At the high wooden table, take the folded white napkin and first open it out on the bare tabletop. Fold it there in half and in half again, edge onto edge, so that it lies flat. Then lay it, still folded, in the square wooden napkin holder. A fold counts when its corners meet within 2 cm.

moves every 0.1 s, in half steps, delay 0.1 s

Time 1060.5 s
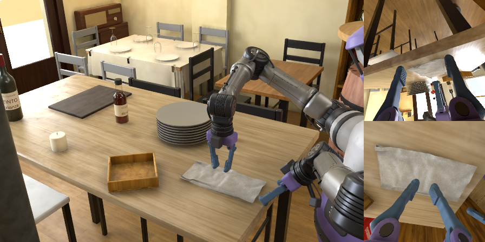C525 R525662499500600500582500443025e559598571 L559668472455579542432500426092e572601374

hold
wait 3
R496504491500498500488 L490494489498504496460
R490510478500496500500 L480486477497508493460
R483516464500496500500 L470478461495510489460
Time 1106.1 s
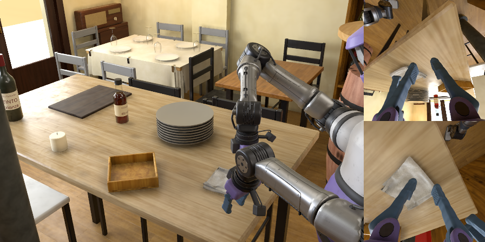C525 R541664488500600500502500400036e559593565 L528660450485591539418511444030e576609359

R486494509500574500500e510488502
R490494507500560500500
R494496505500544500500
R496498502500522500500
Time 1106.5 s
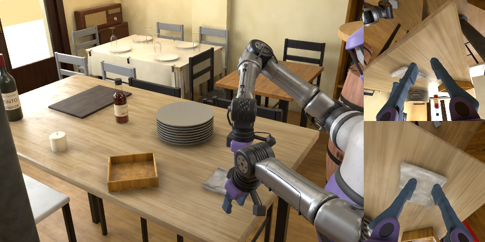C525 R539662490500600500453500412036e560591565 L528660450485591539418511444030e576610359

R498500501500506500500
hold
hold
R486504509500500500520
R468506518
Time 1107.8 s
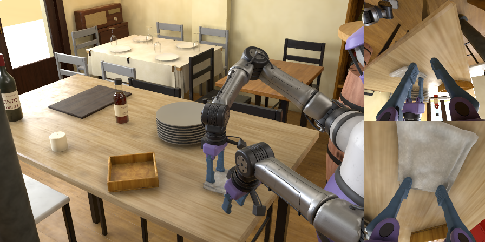C525 R520672501500600500447500415056e559599569 L528660450485591539418511444030e576610359

hold
hold
R500500500500500500540
hold
hold
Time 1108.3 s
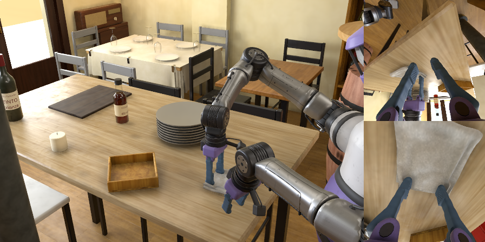C525 R520673501500600500447500415056e558599569 L528660450485591539418511444030e576610359

hold
hold
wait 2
R500502500
R500504500
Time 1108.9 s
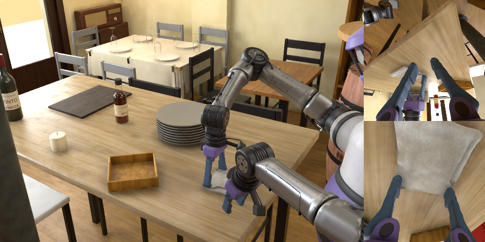C525 R520673501500600500447500415096e558599569 L528660450485591539418511444030e576610359

R500506500
R500506500
R500508500
R500508500
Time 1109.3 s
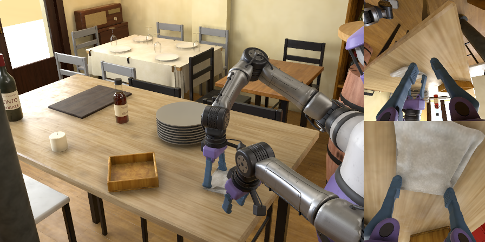C525 R520674501500600500447500415096e558599569 L528660450485591539418511444030e576610359

hold
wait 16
R501496502
R501480502
R512468492
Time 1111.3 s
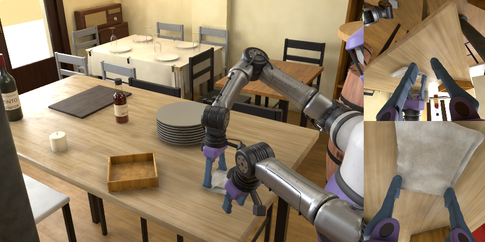C525 R520673501500600500447500415096e558599569 L528660450485591539418511444030e576610359

R536464478
R559476467
R568490461e500484487
R569500460
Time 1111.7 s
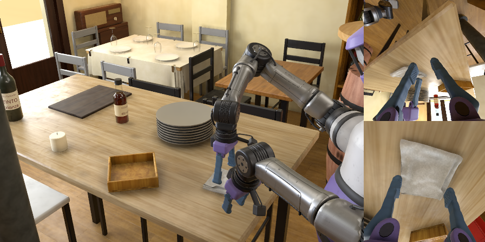C525 R530667496500600500447500415096e560595568 L528660450485591540418511444030e576610359

R568510461
R552520470
R524532486
R505534497
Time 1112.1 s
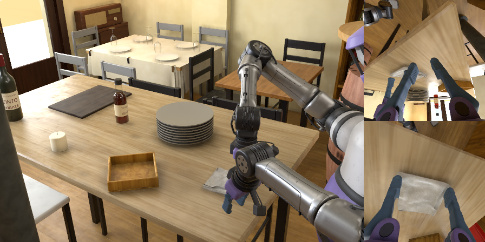C525 R542670488500600500447500415096e559591564 L528660450485591540418511444030e576609359

R500524500
R500512500
hold
hold
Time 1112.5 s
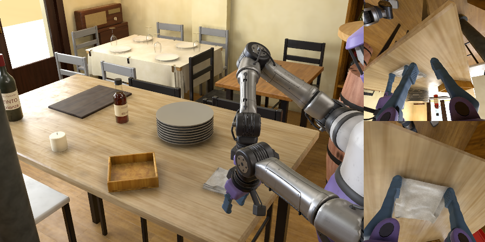C525 R542674488500600500447500415096e558593562 L528660450485591540418511444030e576609359

hold
hold
hold
hold
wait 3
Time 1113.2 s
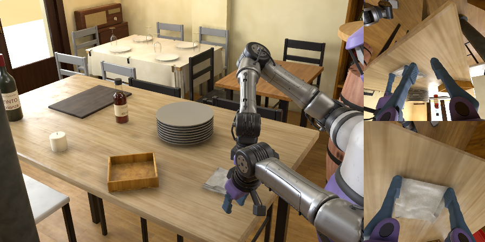C525 R542674488500600500447500415096e558593562 L528660450485591539418511444030e576609359

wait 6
R500496500
R500480500
R491460504e511496513
R480444510e513494518
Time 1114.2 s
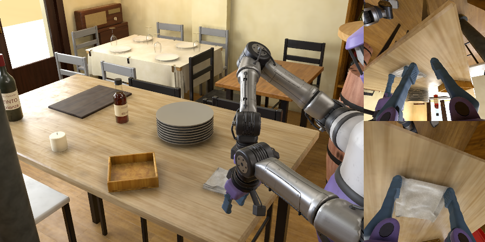C525 R542672488500600500447500415096e558592563 L528660450485591539418511444030e576610359

R475444512
R475458512
R482476509
hold
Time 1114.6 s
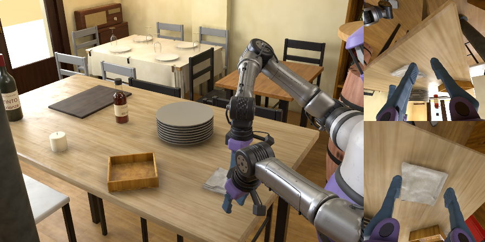C525 R538661491500600499447500415096e561590566 L528660450485591539418511444030e576609359

hold
R500500500
hold
R500492504500496500460
R500476513500488500500
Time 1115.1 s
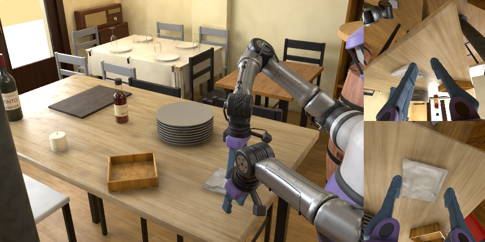C525 R537660491500600500447500415096e562590566 L528660450485591539418511444030e576609359

R499456525500480500500
R498440537500472500500
R499432547500466500500e527506538
R498436556502464499500e527512542
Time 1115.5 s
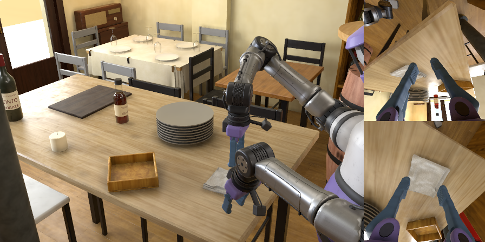C525 R536651497500600499460499408056e566589571 L528660450485591540418511444030e576609359

R499444563502462499500e530516543
R500454569502460499500e532522547
R501460575502458499500
R501464580502460499500
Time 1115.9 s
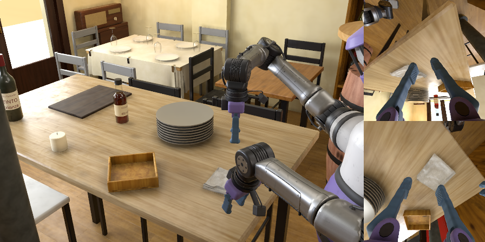C525 R536638510500600499489499401056e573593581 L528660450485591540418511444030e576610359

R501470571500466500500
R499478554500474500500
R500488531503484501500
R500496513
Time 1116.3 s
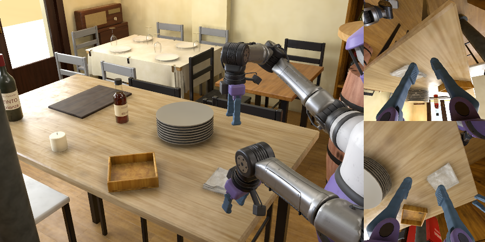C525 R537631525500600499515499401056e580599590 L528660450485591540418511444030e576610359

R499500503502498499500
R500500500
hold
hold
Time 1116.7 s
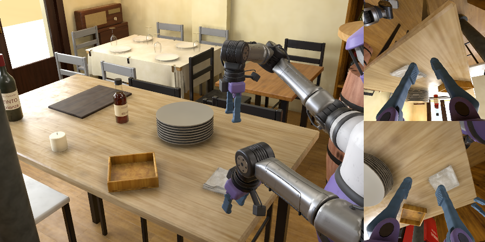C525 R537630527500600500518500402056e580599590 L528660450485591539418511444030e576610359

R501500502
R500500504500502500500
R498500510498502501500
R497500512498504501500
R499500516498504501500e513500509
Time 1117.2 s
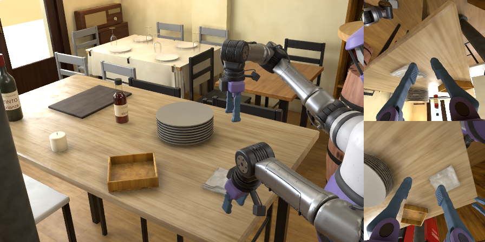C525 R537630529500600499517499402056e581600591 L528660450485591540418511444030e576610359

R500498518498504501500e519498511
R502500521496506502500e520502513
R501502524496506500500e523506515
R500502527494506501500e526506516
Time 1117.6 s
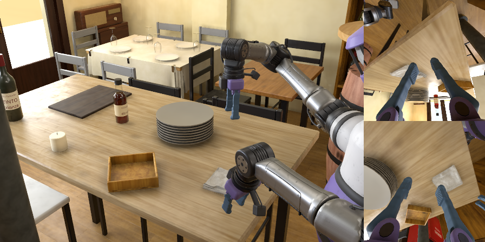C525 R537630533499600497513497401056e584600594 L528660450485591540418511444030e576609359

R499502530494508501500e527510518
R501502530494508501500e528510517
R502506532492508502500e528514517
R502508532491508500500e529518519
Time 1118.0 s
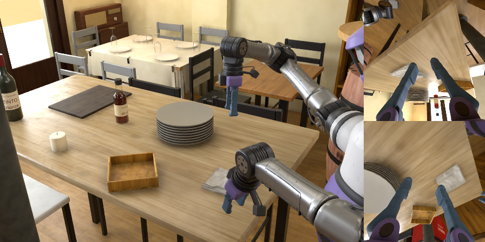C525 R537631540498600491508492401056e590602597 L528661450485591540418511444030e576610359

R501510530489506501500e529520519
R502512528487506500500e529524519
R503514525487506500500e527528518
R502518523485504501500e524534517
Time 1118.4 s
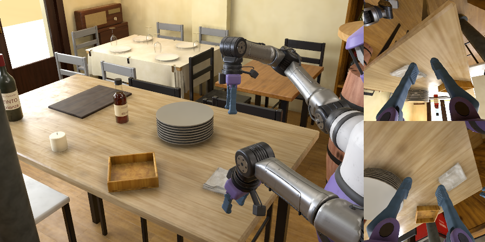C525 R538634546497598482502482402056e597607602 L528660450485591540418511444030e576609359

R501522520485502501500e521538516
R500524513482500500500e516542514
R498524505482498500500e511546513
R497526499480496501500e507548510
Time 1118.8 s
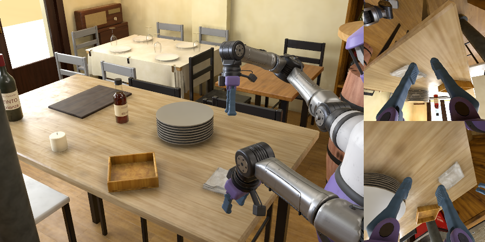C525 R538638550497595469502469405056e602616605 L528660450485591540418511444030e576609359

R496528491479494499500e503544507
R494528483479492499500e495544504
R492528475480490501500e487548500
R491524467480488501500e481548498 Le501500502
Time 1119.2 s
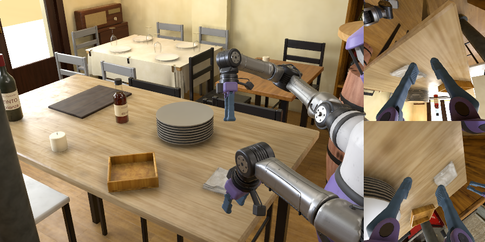C525 R537645547499589454507454411056e602626607 L528660450485591540418511444030e576610359

R491522458481486502500e474546493
R488520444479480503500e464546491
R488518439483480502500e460536486
R491510435486478503500e456526483
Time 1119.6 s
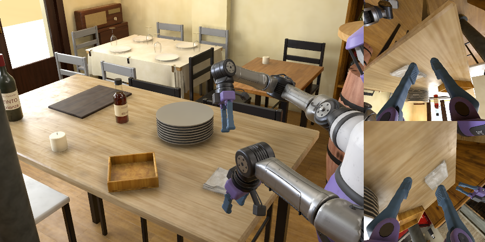C525 R534649537504581442518442420056e596637606 L528660450485591539418511444030e576609359

R494508432487476504500e452520479
R496504428489476505500e451514477
R500502427492476506500e450502475
R502500426495474507500e449496473
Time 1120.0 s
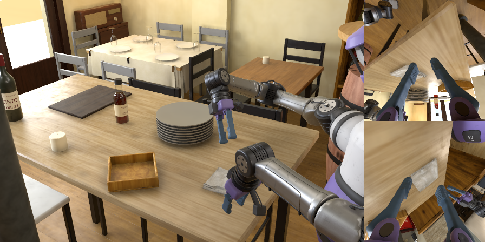C525 R533651521513576437534436431056e585642601 L528660450485591539418511444030e576609359

R504498427496474506500e448490470
R507496428499474507500e446478466
R510496433503474510500e451472468
R510498437505474511500e451466464
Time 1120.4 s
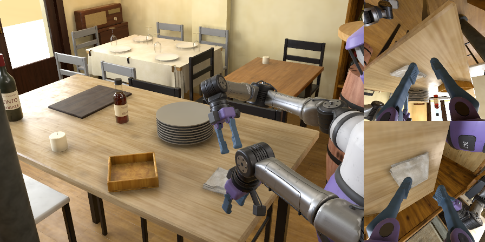C525 R534650505522577439551438440056e573639594 L528661450485591539418511444030e576610359

R512498443507476510500e457460467
R513500449510478511500e464450466 Le500500500
R512502456512480512500e467448465
R509500464514482511500e476442469
